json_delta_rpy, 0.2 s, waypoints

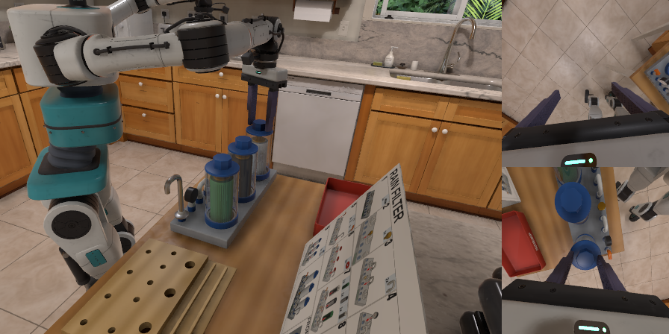R 518 -203 208, -1 0 -100, -45 89 0, 58. L 460 252 295, 0 0 -100, 21 -98 0, 128. Base. Camera 163 -1021 536, 33 82 -47, 93 -35 5

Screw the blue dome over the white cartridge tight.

{"right": {"position": {"x": -0.1, "y": 0.1, "z": -0.1}, "rotation": {"roll": 0.0, "pitch": 0.0, "yaw": 0.1}, "grip": 0.14}, "left": {"position": {"x": 0.0, "y": 0.0, "z": -0.1}}, "base": {"forward": -0.3, "left": 0.0, "turn_left": 0.0}}
